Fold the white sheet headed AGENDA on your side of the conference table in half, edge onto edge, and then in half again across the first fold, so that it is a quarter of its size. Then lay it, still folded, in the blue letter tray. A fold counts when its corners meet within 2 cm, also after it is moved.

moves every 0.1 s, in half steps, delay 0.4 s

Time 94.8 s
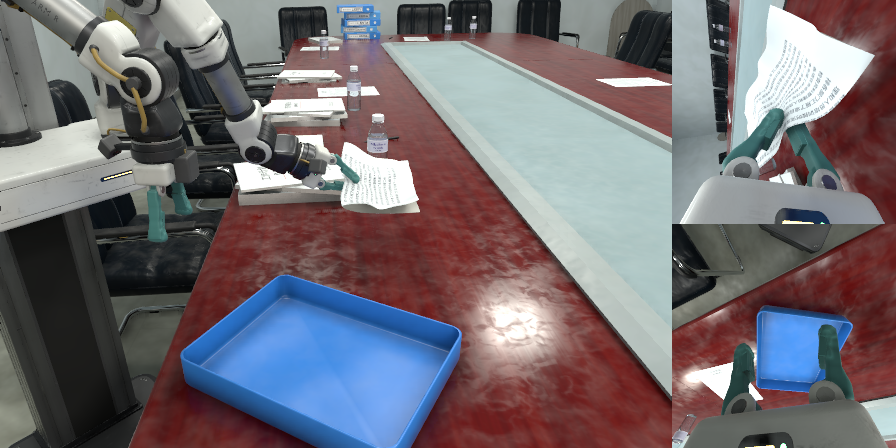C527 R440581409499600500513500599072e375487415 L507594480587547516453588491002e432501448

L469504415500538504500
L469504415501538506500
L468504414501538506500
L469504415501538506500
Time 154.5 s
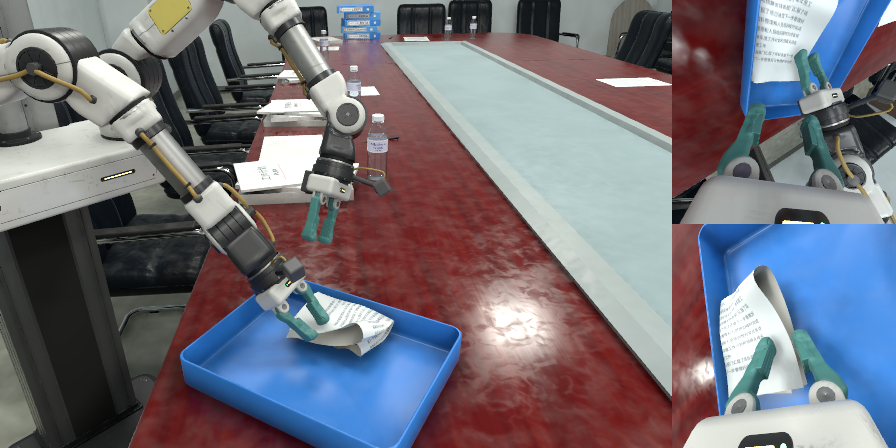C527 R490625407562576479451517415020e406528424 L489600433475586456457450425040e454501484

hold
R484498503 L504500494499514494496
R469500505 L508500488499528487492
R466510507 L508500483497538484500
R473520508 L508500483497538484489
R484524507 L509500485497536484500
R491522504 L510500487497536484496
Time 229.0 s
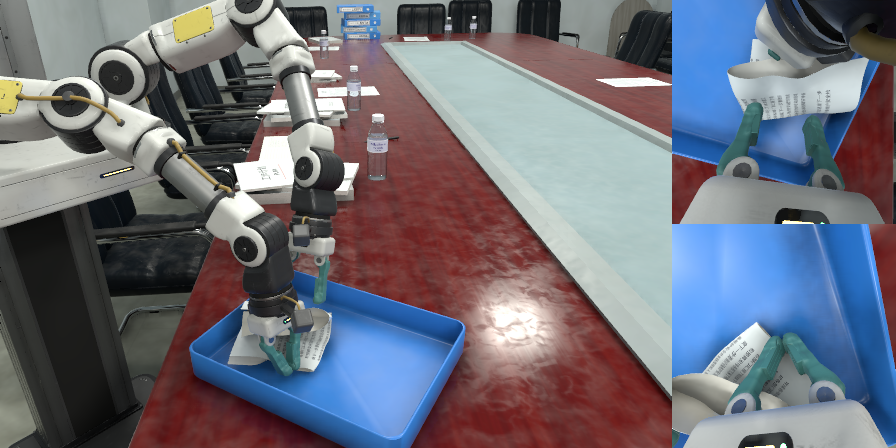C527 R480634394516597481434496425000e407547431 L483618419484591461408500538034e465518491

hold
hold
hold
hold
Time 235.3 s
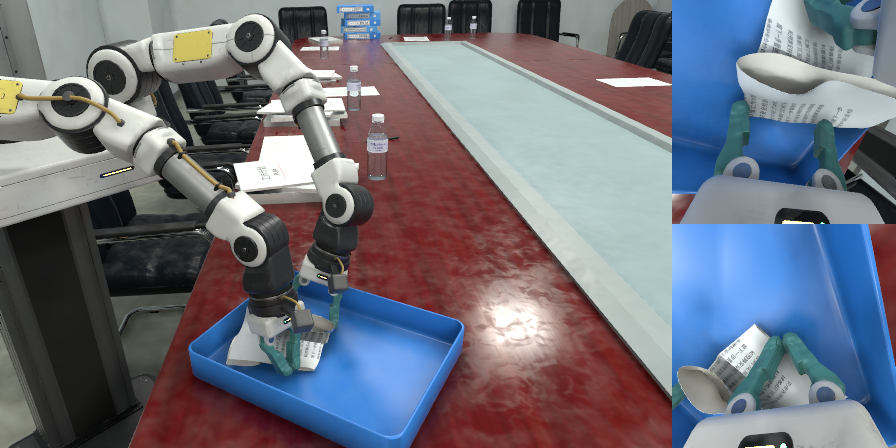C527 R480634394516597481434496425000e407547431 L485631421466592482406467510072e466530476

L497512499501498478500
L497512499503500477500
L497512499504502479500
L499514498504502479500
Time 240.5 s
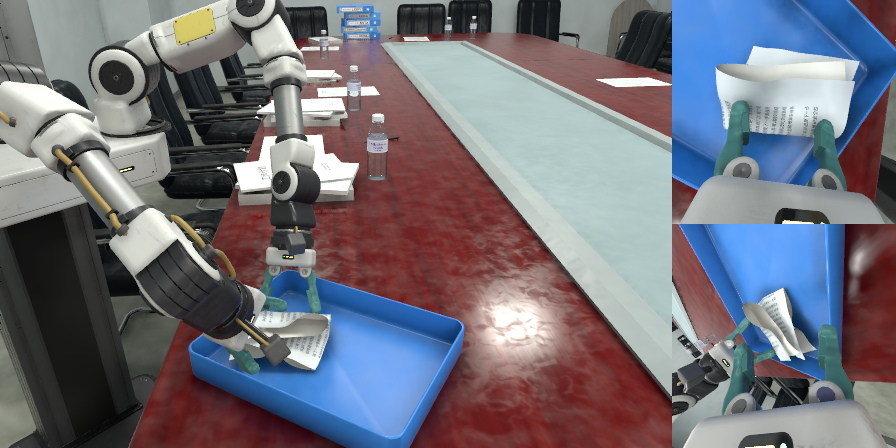C527 R474611386531579553461562432072e401534398 L478624416493587452401500513072e465518488

hold
hold
hold
hold
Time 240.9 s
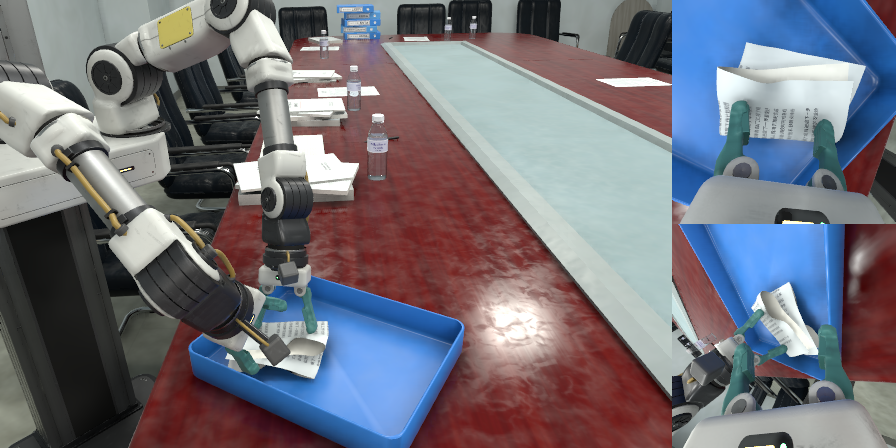C527 R474611386531579553461562432072e401534399 L476628409495595468401499513072e460516469

R488492477496504502500 L496502491502508499500
R476482456494508505500 L492502482504516498500
R470476441492510506500 L490500474505522498500
R470478443492510506500 L489502474505522498500
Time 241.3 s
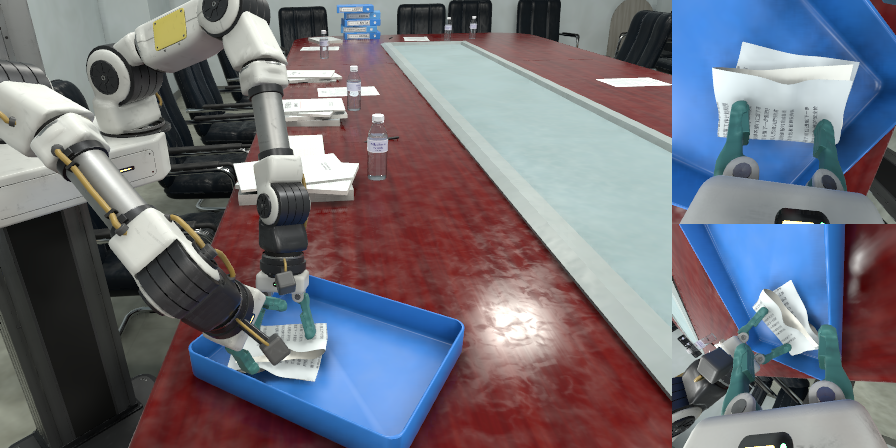C527 R474611386531579553461562432072e401534399 L476628408496596471401499513072e459516466

R480484454491510504500 L489502476505522498500
R491490469493510503500 L489502476504522498500
R497496484495506504500 L489502476504522498500
L489504476504522498500
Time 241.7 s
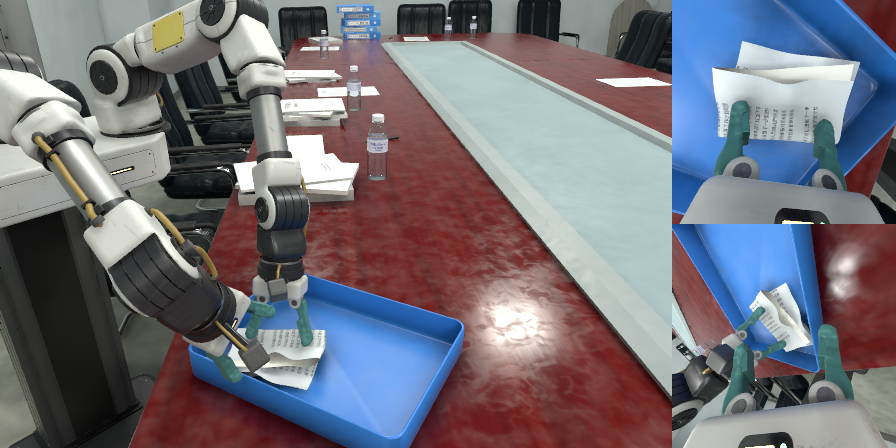C527 R470608377531582548455557431072e400530397 L475628404493596474403500524072e458518464

L488504473505524498500
L487504471504522498500
L486504473502516499500
R498500501 L487506480
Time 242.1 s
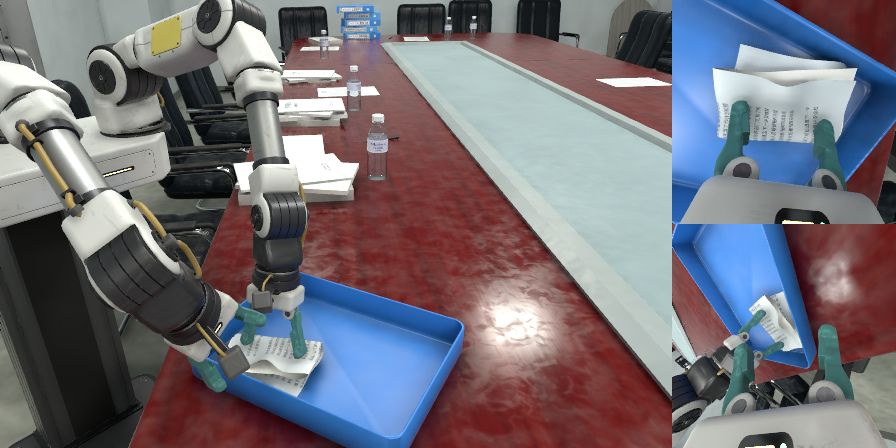C527 R468606371531585543450553432072e399528396 L473628399491597479408500538072e458520460

L491506489
L496502495
hold
hold
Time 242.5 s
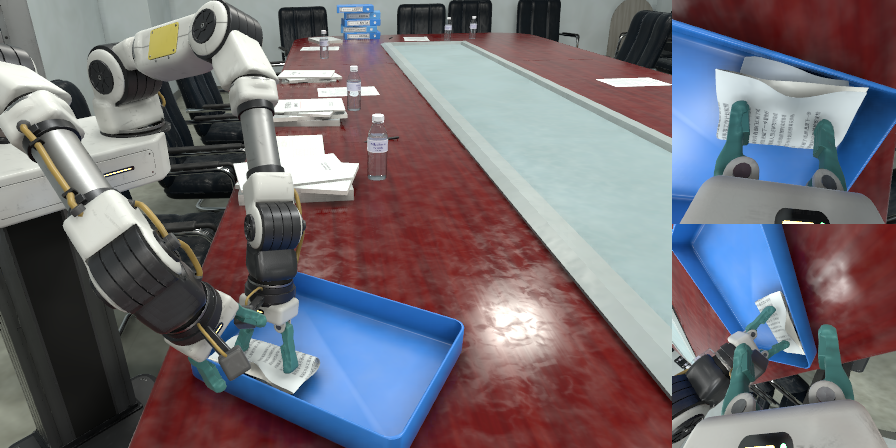C527 R468606371531585543450553432072e399528396 L471629394489598482414499550072e456524456

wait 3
R496502502
hold
L498502501
R499500503
hold
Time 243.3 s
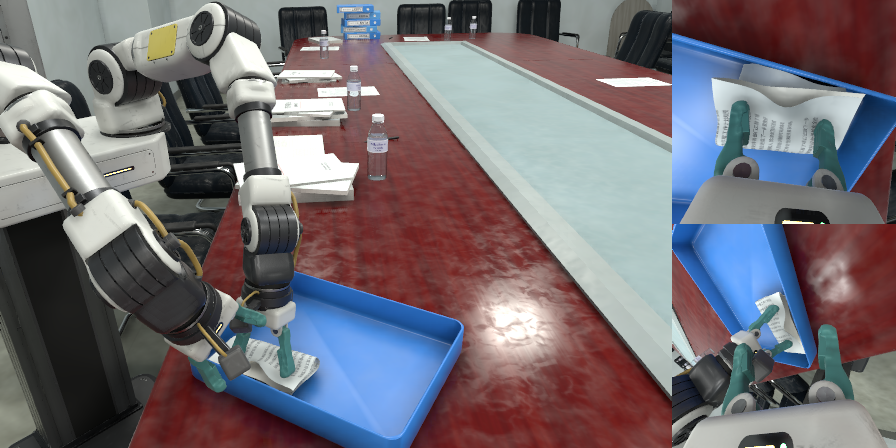C527 R468606371531585543450553432072e399528396 L470629393489598482413499550072e456525455

hold
L497508497499510498500
L495512494499518498500
L494516492500524500500
L494516492500524500500
L495514494500516500500
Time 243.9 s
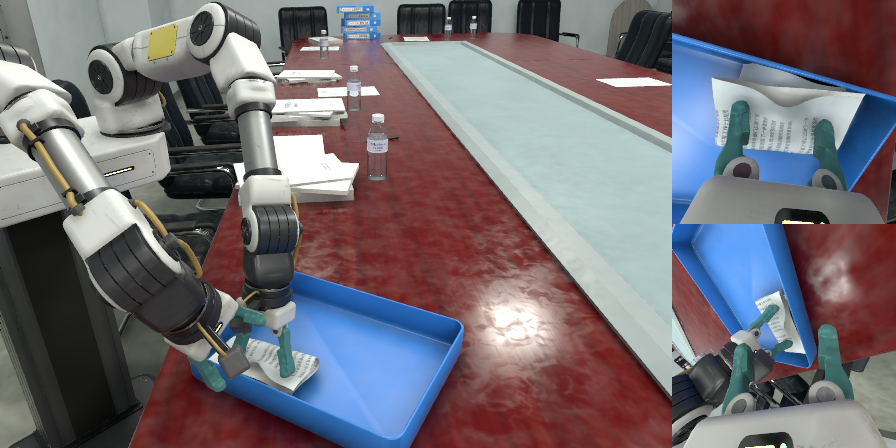C527 R468606372531585543450553432072e399528397 L470629393489598482413499550072e456525455

L497512497
hold
hold
hold
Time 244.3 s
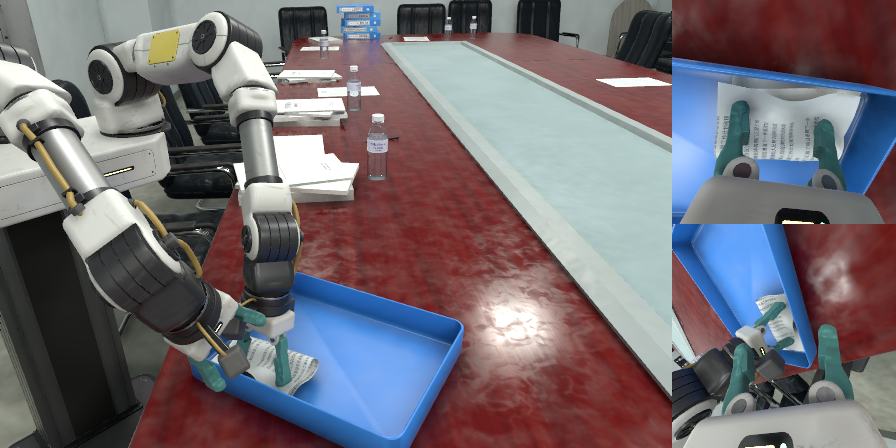C527 R468606372531585543450553432072e399528397 L469632391487598484422499562072e456528454

L499494503500496500500
L500482504500492500500
L501468506500488500500
L501456506500486500500
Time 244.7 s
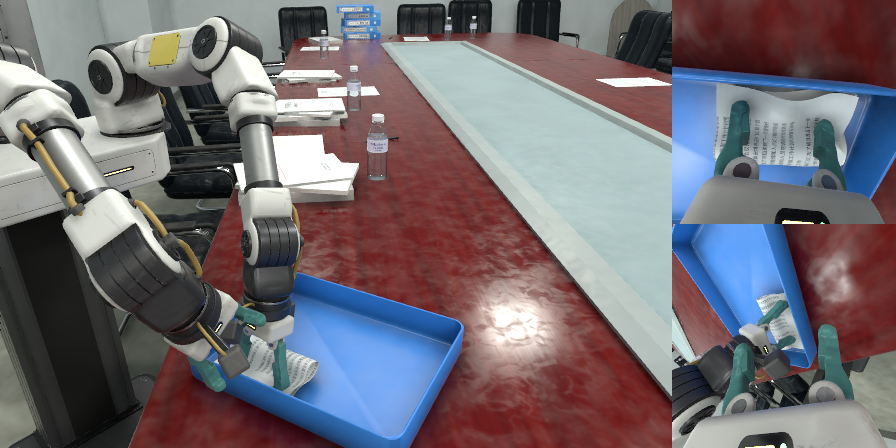C527 R468606372531585543450553432072e399528397 L469633391487598484423500564072e456530454

L505448511496488502500
L507446516494488505500
L511446519492488506500
L509450520492488506500
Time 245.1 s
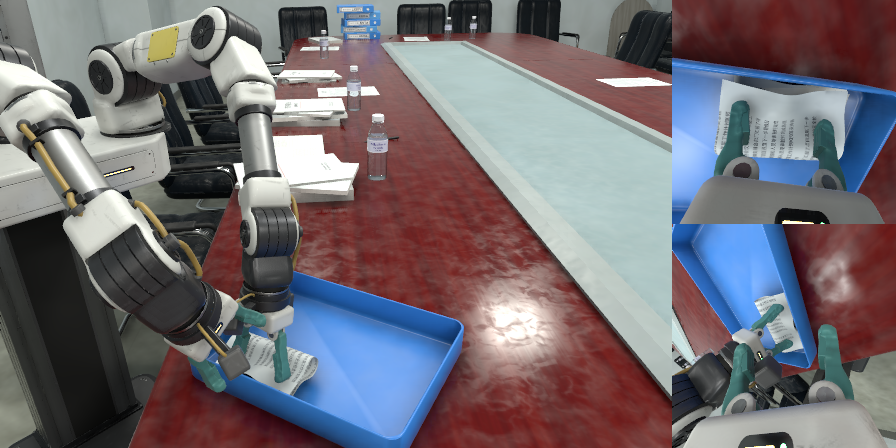C527 R468606371531585543450553432072e399528397 L470628391488598483420500559072e456526455

L506468513495492504500
L502488505
hold
hold
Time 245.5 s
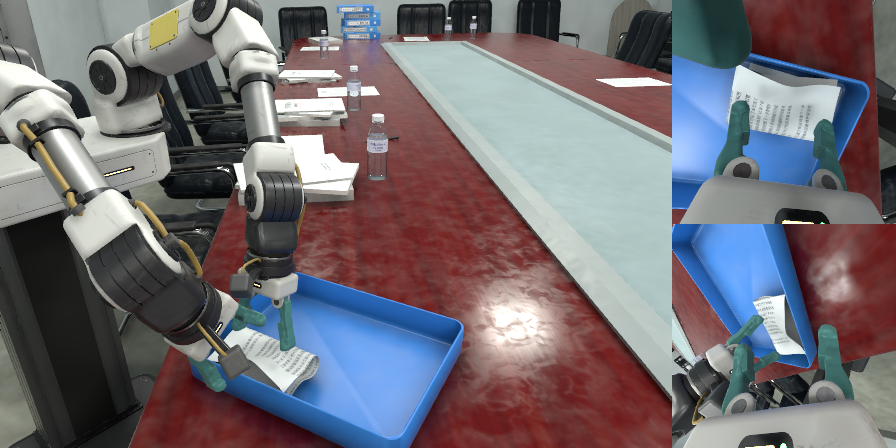C527 R468606372531585543450553432072e399528397 L471617394487597478415500552072e456517460

hold
hold
hold
L477504503497486499500
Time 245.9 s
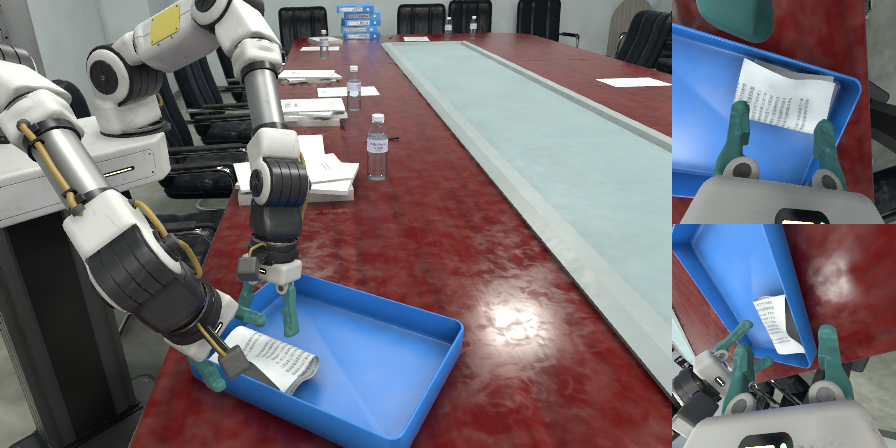C527 R468606372531585543450553432072e399528397 L472614396486596476413499550072e457514464

L457506506494470501500
L445506509492462501500
L448506510492462501500
L447508508493464503500
L448508510493464503500
L448508510495462502500
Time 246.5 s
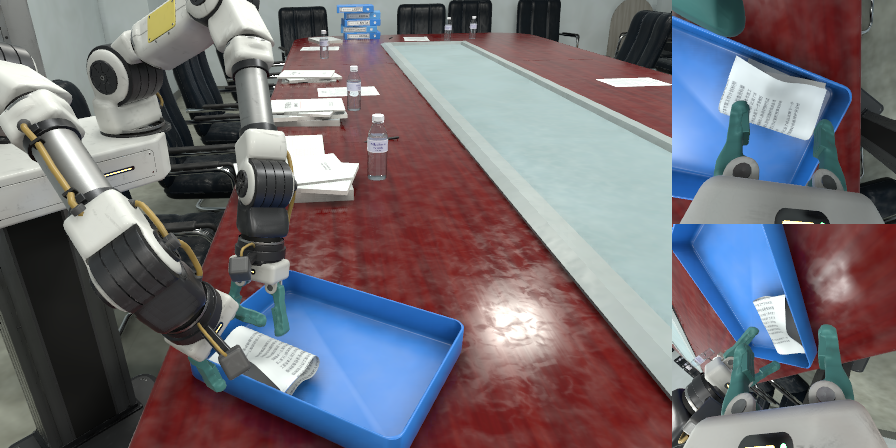C527 R468606372531585543450553432072e399528397 L467615396489595472408500539072e455512464

L449506509494464501500
L466504507496478500500
hold
hold
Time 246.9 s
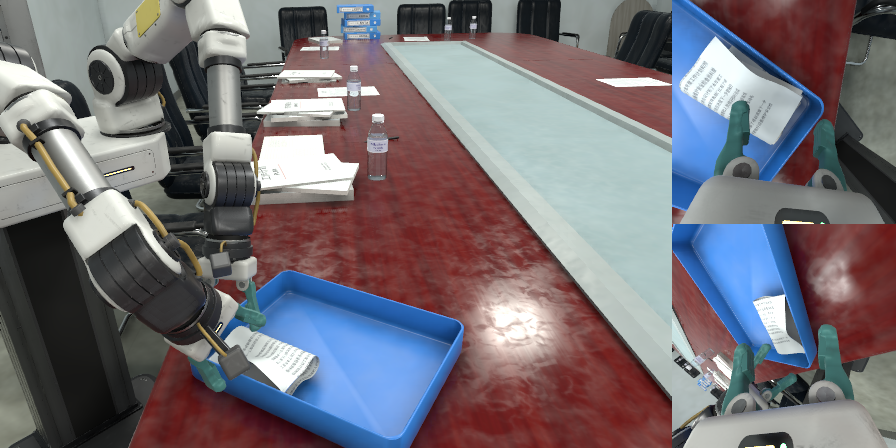C527 R468606371531585543450553432072e399528397 L456617398495594465401500513072e449505461

hold
L498502501500500500500
L502504490500500500460
L511510471500500500460
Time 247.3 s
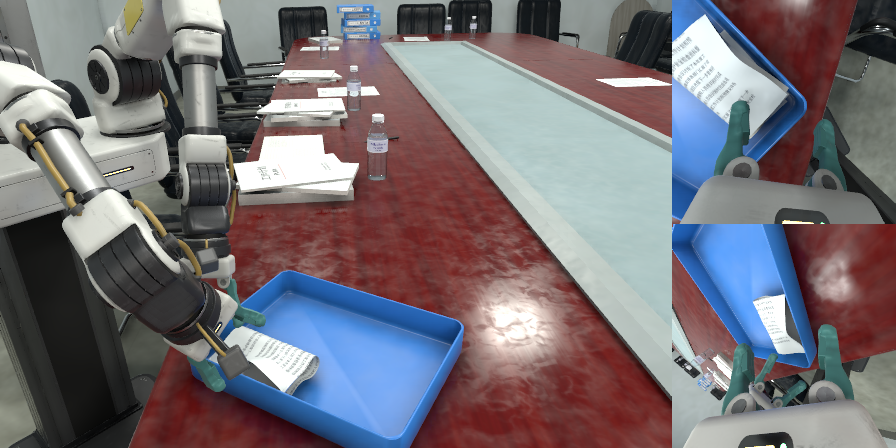C527 R468606371531585543450553432072e399528397 L451617399500593463400500500072e443501457

L517518460500500500460
L512530464
L507538477500500500460
L503540492500500500460
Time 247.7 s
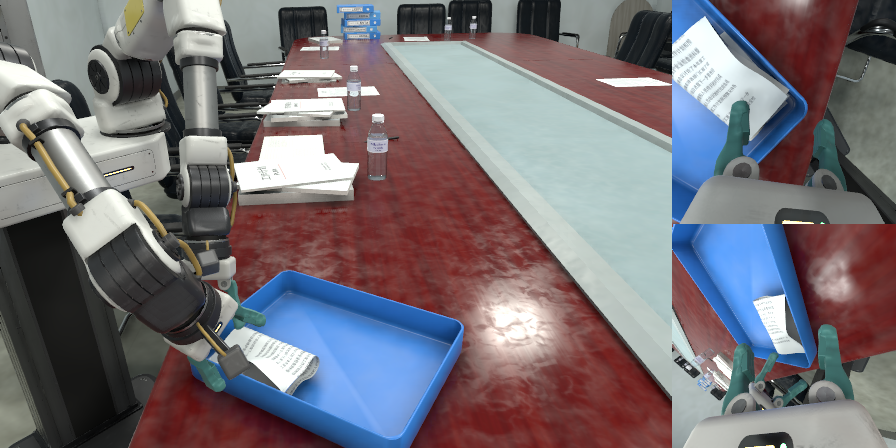C527 R468606372531585543450553432072e399528397 L452618398500593463400500500072e443502456

L502538499499500498468
L500548500
L501560502
L506504495499500498510
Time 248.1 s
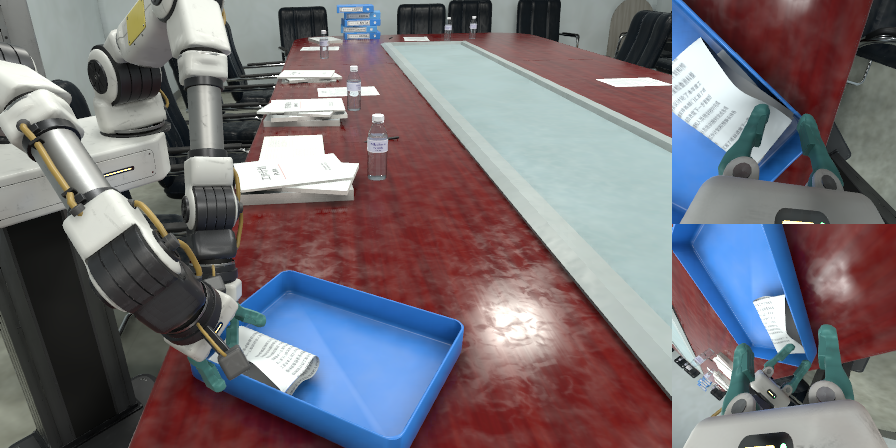C527 R468606371531585543450553432072e399528397 L454623391499593463400499500032e445508452

hold
L497474497497500499500
hold
hold
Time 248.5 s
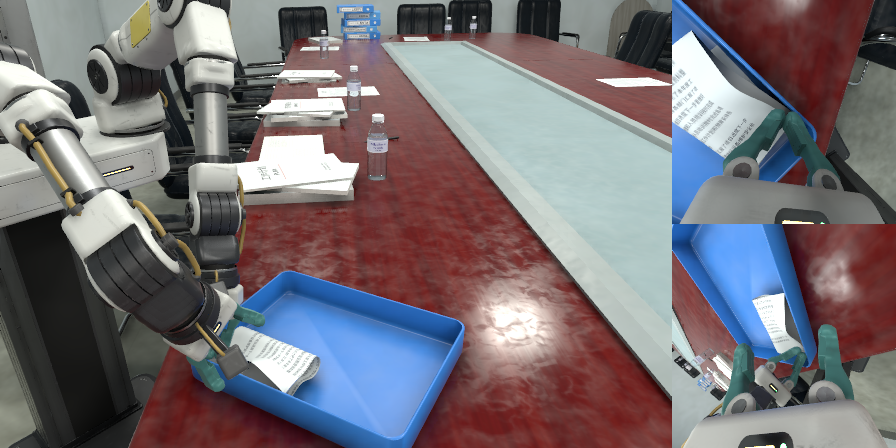C527 R468606371531585543450553432072e399528397 L454626391498593462400498500000e447511452

hold
hold
hold
hold
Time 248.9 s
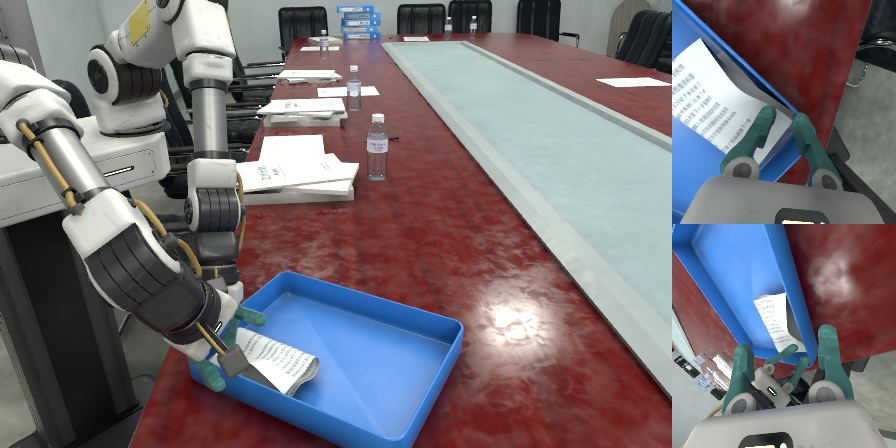C527 R468606372531585543450553432072e399528397 L454623391498592461400498500030e447510452

L495484504501500497500
L495470504503500497468
L496472502
L499488498
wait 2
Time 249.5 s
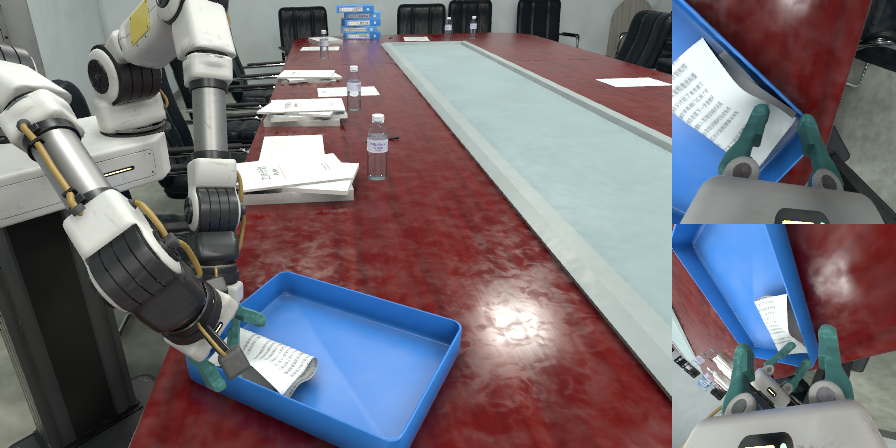C527 R468606371531585543450553432072e399528397 L454622391499592462400499500033e446509452

L498500501
hold
hold
hold
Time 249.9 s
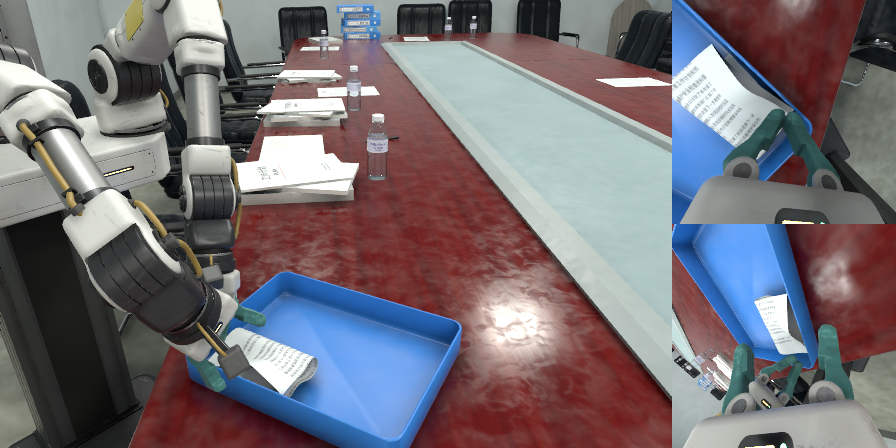C527 R468606371531585543450553432072e399528397 L454618391500593463400500500000e444506453

L500522500
L499542498
L499544498
L500532500
L499524503
L499524503
L498524501
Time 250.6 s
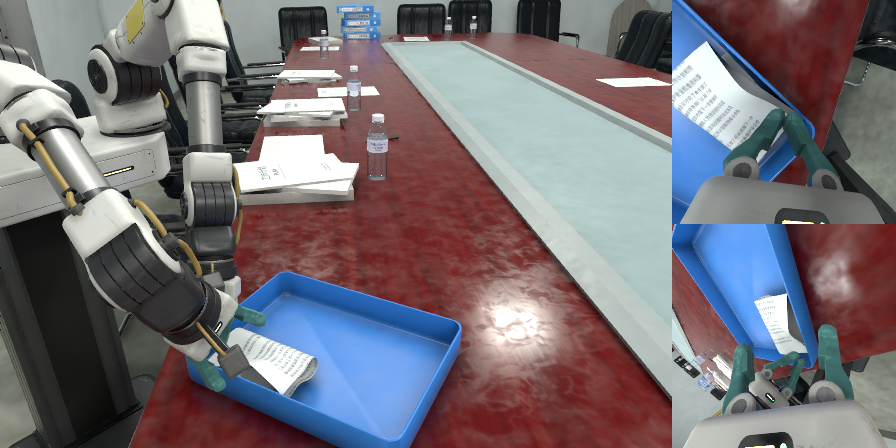C527 R468606372531585543450553432072e399528397 L454622390499593463400499500000e445509451

L498522501
L498514501
hold
hold
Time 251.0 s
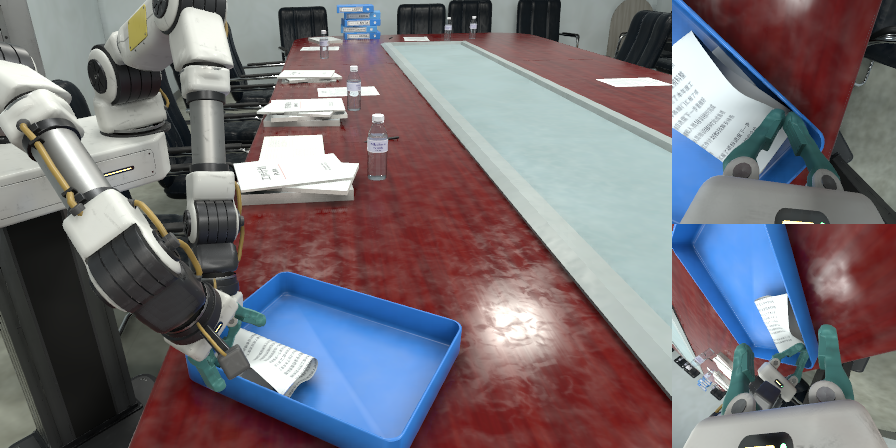C527 R468606371531585543450553432072e399528397 L454628390499593463400499500000e446513449

hold
L497498499
L497494499
L497488499
L497486499
L498486501
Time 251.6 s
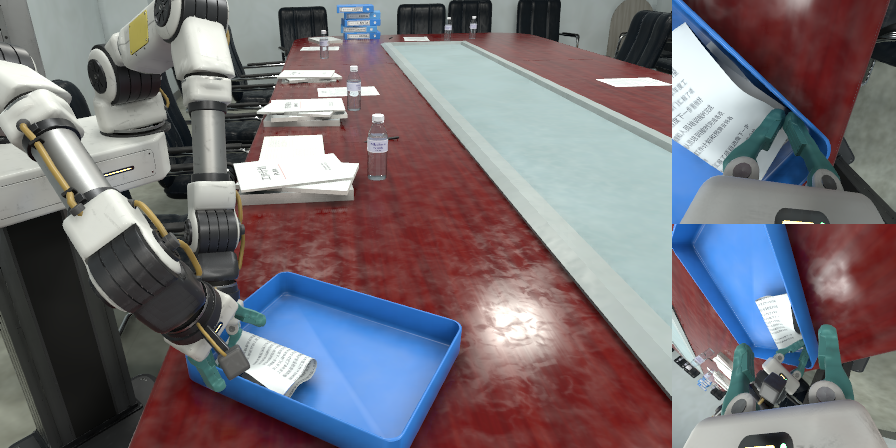C527 R468606371531585543450553432072e399528397 L454631390500593463400500500000e446515448

L498486501
L500486500
L498486501
L498480501
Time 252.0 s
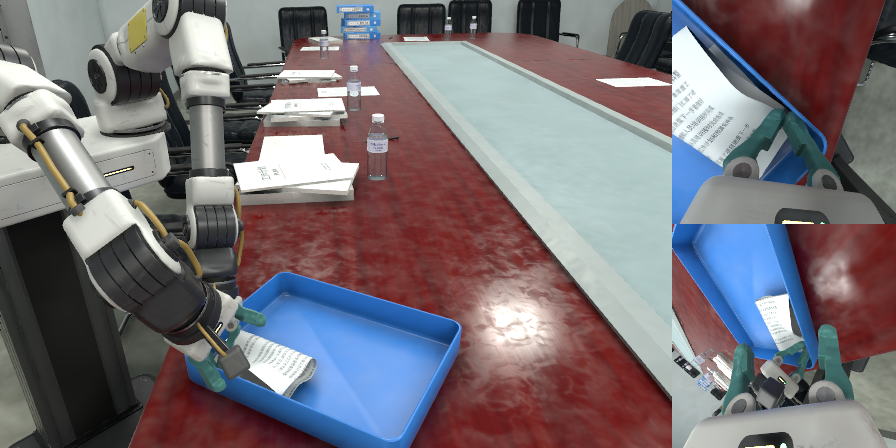C527 R468606371531585543450553432072e399528397 L454629390500593463400500500000e446513449

L499472503
L501468502
L499472503
L498482501
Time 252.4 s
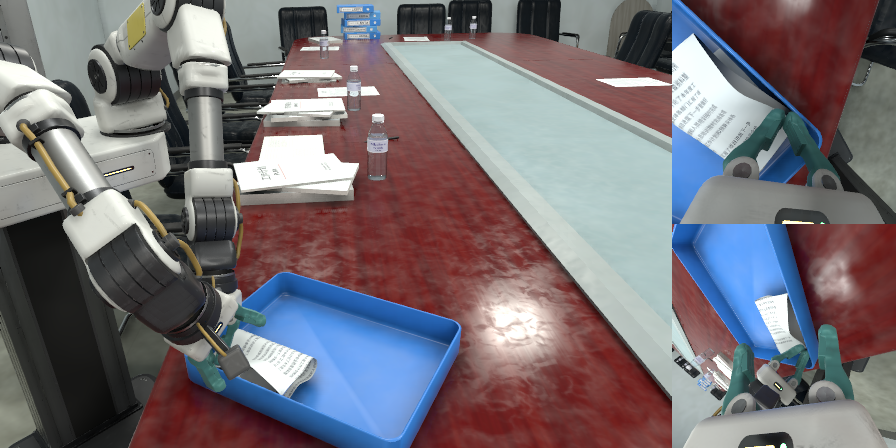C527 R468606371531585543450553432072e399528397 L454626390500593463400500500000e445511450

hold
hold
hold
L510494507505512498515
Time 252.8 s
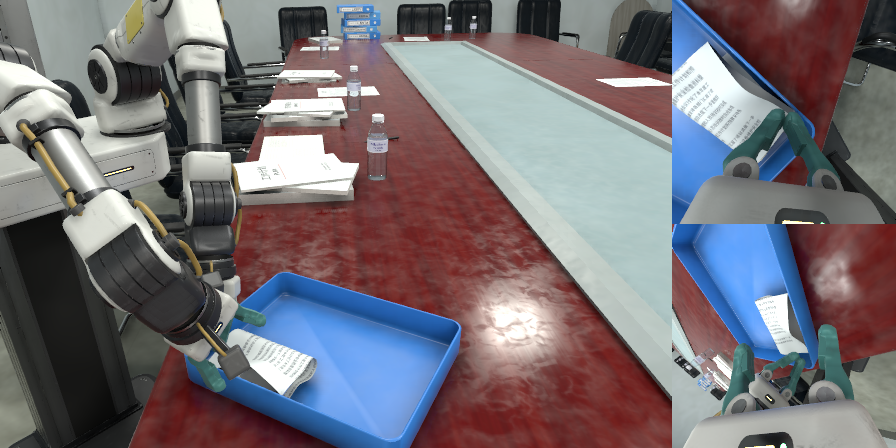C527 R468606372531585543450553432072e399528397 L454620390500593462400500500000e444507452

L520486515510524498530
L528482518513532499500
L528484518513532499540
L530492517512530497500
L530500517514530496511
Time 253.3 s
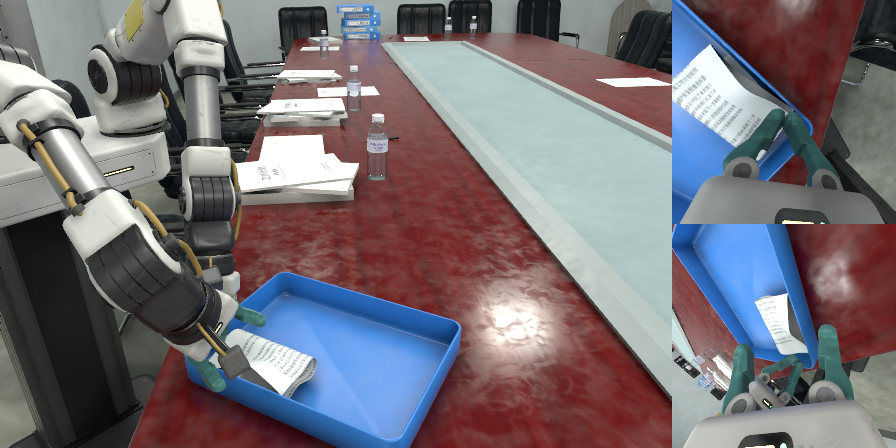C527 R468606371531585543450553432072e399528397 L454618390499593464400500503000e444506453

L531506517515528495500
L531508517515528493511
L533508516513528494500
L531510515513528494500
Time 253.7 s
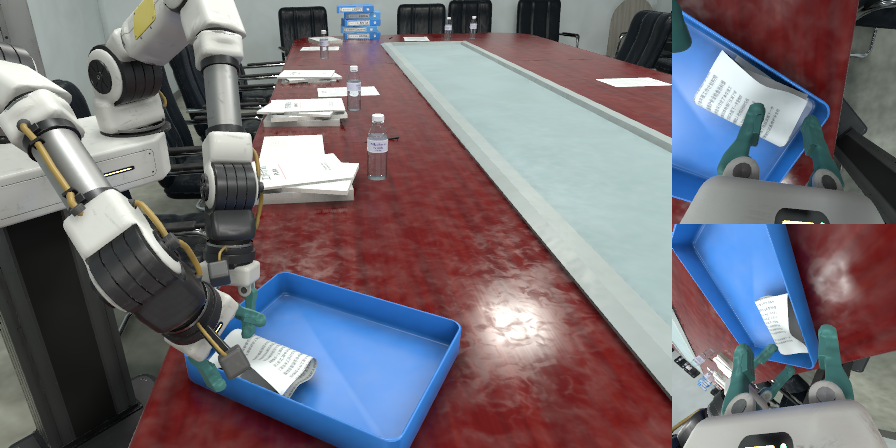C527 R468606372531585543450553432072e399528397 L460615394494596473403501524041e449507458

L520522511509518496500
L507536506
L500536504
L500526504
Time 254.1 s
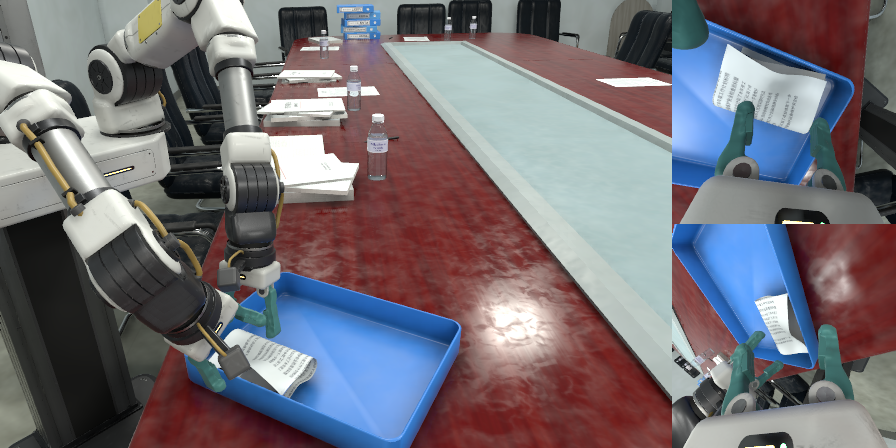C527 R468606371531585543450553432072e399528397 L467616397493598484410500543063e451510458

L500520504
L500520504
L502520504
L502520504
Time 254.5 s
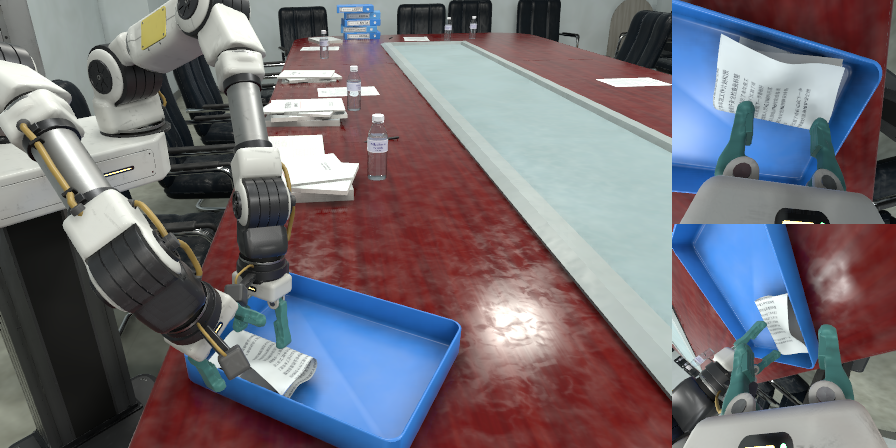C527 R468606371531585543450553432072e399528397 L470622398493599488414500550063e453515456

hold
L499504503
hold
hold
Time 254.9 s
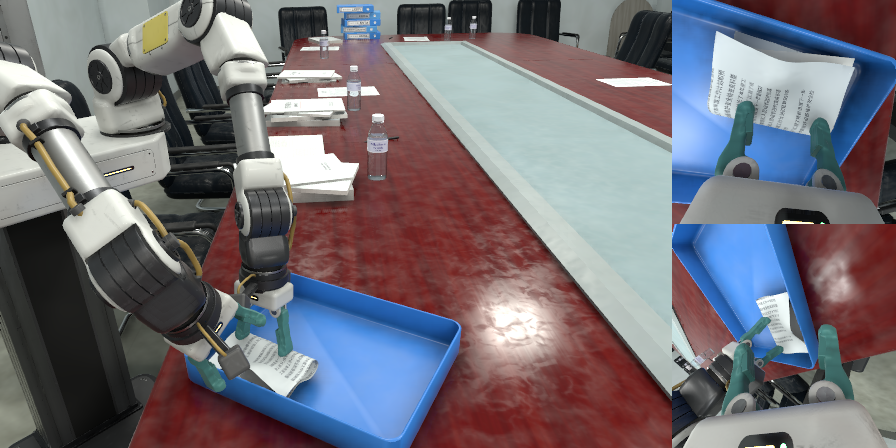C527 R468606371531585543450553432072e399528397 L470626399493599488414500550063e454518455

hold
L498508501
L498512501
L497498499
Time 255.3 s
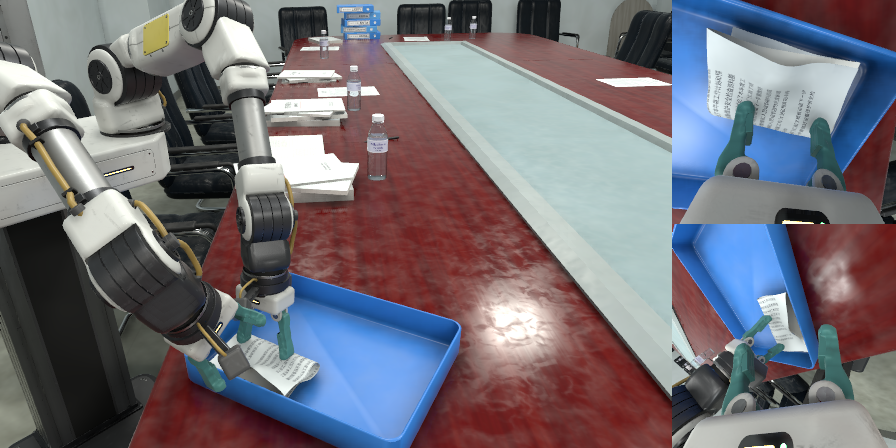C527 R468606372531585543450553432072e399528397 L470627399493599488414500550063e454519455

L497478499
L499462498
L505460496
L524472485
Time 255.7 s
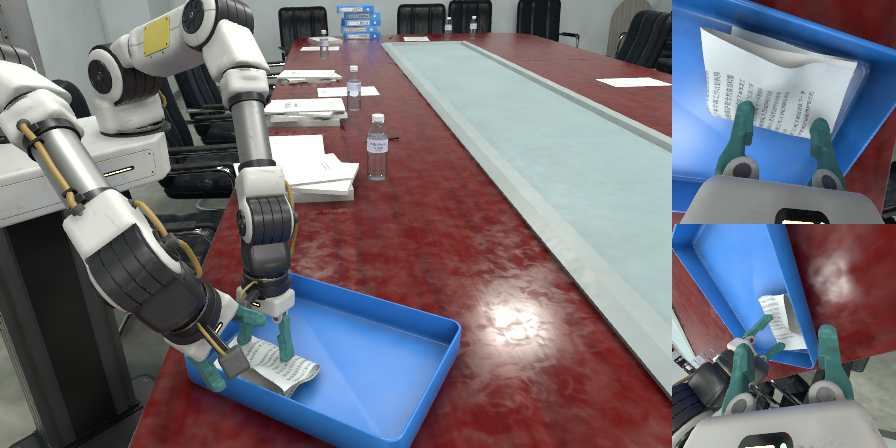C527 R468606371531585543450553432072e399528397 L471628399493599488414500550063e454519455

L541488475
L536508477
L517522490
L504530498
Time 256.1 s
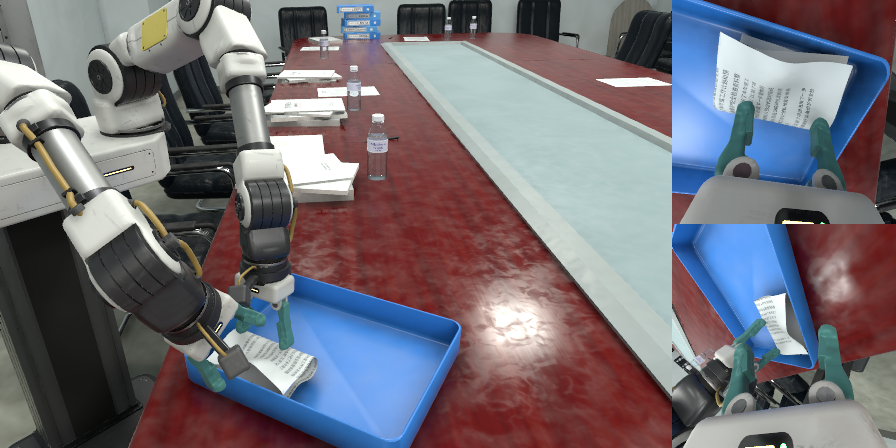C527 R468606372531585543450553432072e399528397 L471621399493599488413500550063e453515456

L501528502
L499528503
L502526504
L499518503
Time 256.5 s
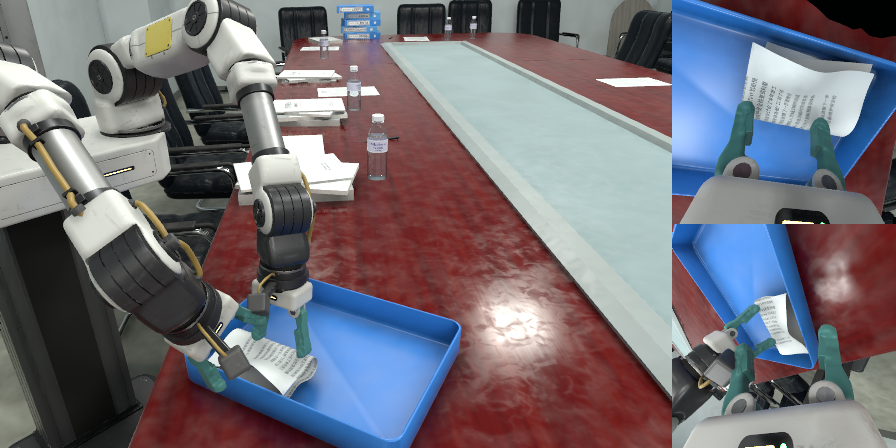C527 R468606371531585543450553432072e399528397 L477623395493599488414500550063e454521455

hold
hold
hold
L498490501
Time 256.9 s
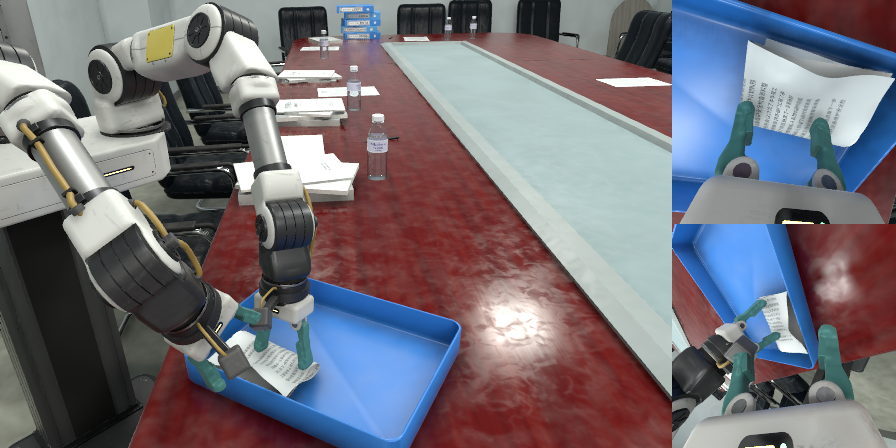C527 R468606371531585543450553432072e399528397 L478628395493599488414500550063e455525454

L497478499
L499470498
L497472499
L497472499
L495470498498498501476
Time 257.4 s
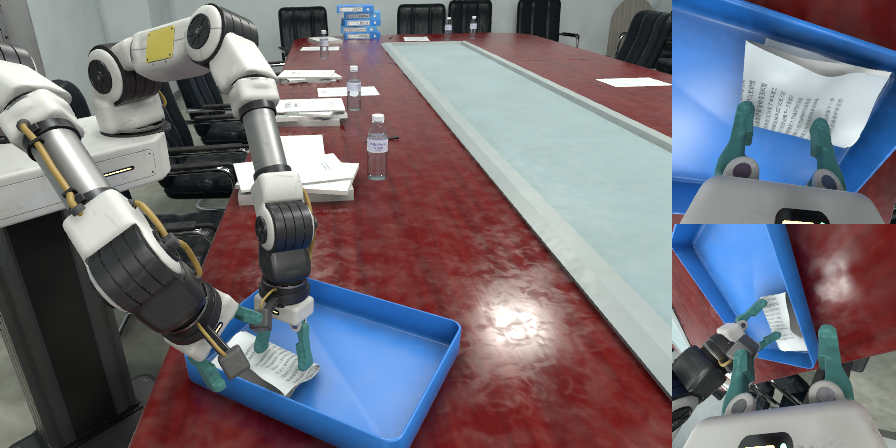C527 R468606371531585543450553432072e399528397 L477628395493599488414500550063e455524454

L483460497495488502500
L467456495491478504466
L458468495489472505500
L456490494487470506480
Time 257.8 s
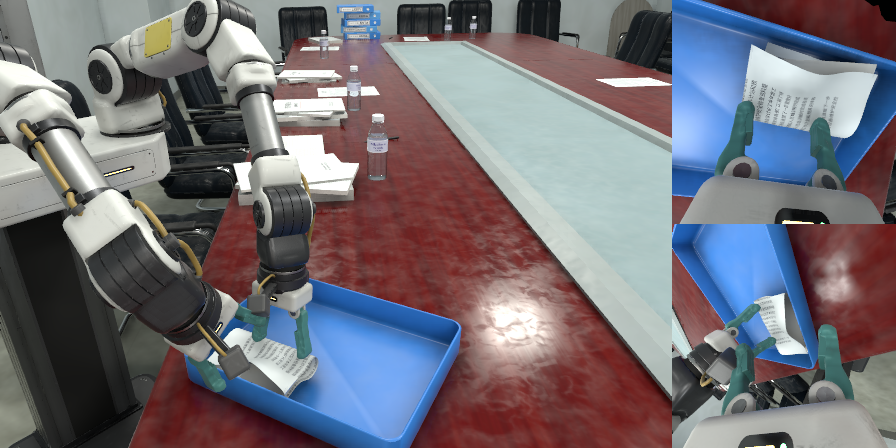C527 R468606372531585543450553432072e399528397 L477622395493599488414500550063e454520455

L457504491486470504500
L455506492486470504491
L455506492486472502500
L456506494486472502490
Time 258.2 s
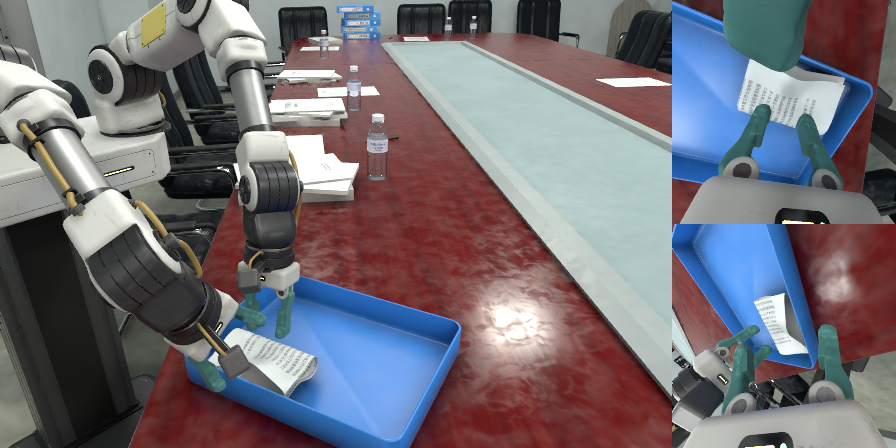C527 R468606372531585543450553432072e399528397 L472614394493598482408501539029e452512457

L455506492486470504500
L457506493486472504500
L472504495490482502500
hold
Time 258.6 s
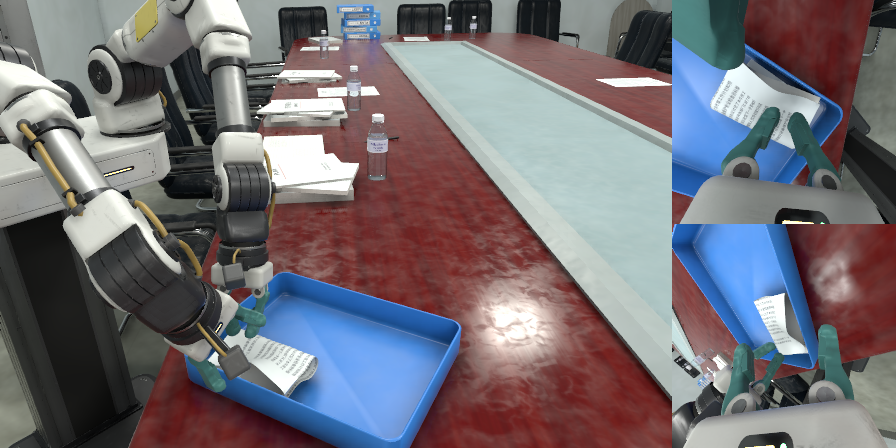C527 R468606371531585543450553432072e399528397 L464615392496596471402501519010e449508457

hold
hold
L520500530
L541498558
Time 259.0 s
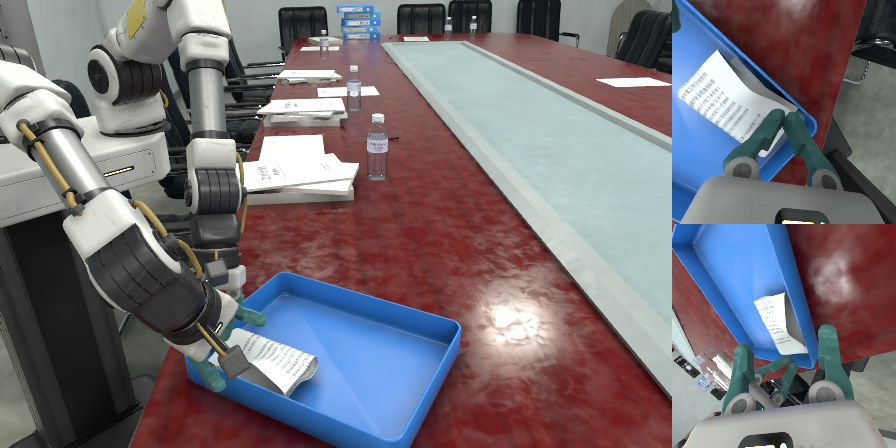C527 R468606371531585543450553432072e399528397 L456616390500593463400500501000e444505454

L555498574
L553502570
L547518562
L537538554
